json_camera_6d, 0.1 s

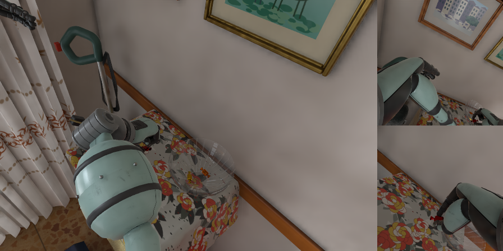R -121 58 621, -1 63 78, 61 -62 50, 3, tips 15 34 124, 16 61 125, 7 44 66, -10 41 59. L -427 -236 530, 74 65 16, -40 62 -67, 96, tips 15 12 123, 21 -106 124, 4 -106 125, -13 -107 122. Camera 1527, 10 -71 -70
{"right": {"position": [-0.121, 0.058, 0.621], "rotation": [-0.794, -0.478, 0.377, 0.608, -0.616, 0.501], "gripper": 0.003, "thumb": [0.015, 0.034, 0.124], "index": [0.016, 0.061, 0.125], "middle": [0.007, 0.044, 0.066], "ring": [-0.010, 0.041, 0.059]}, "left": {"position": [-0.427, -0.236, 0.530], "rotation": [0.533, -0.437, -0.725, -0.402, 0.623, -0.671], "gripper": 0.096, "thumb": [0.015, 0.012, 0.123], "index": [0.021, -0.106, 0.124], "middle": [0.004, -0.106, 0.125], "ring": [-0.013, -0.107, 0.122]}}

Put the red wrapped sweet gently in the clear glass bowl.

{"right": {"position": [-0.071, 0.065, 0.622], "rotation": [-0.796, -0.352, 0.492, 0.585, -0.655, 0.479], "gripper": 0.000, "thumb": [0.016, 0.042, 0.122], "index": [0.017, 0.053, 0.123], "middle": [0.006, 0.044, 0.067], "ring": [-0.010, 0.042, 0.059]}, "left": {"position": [-0.427, -0.236, 0.530], "rotation": [0.532, -0.437, -0.725, -0.402, 0.623, -0.671], "gripper": 0.096, "thumb": [0.015, 0.012, 0.123], "index": [0.021, -0.106, 0.124], "middle": [0.004, -0.106, 0.125], "ring": [-0.013, -0.107, 0.122]}}
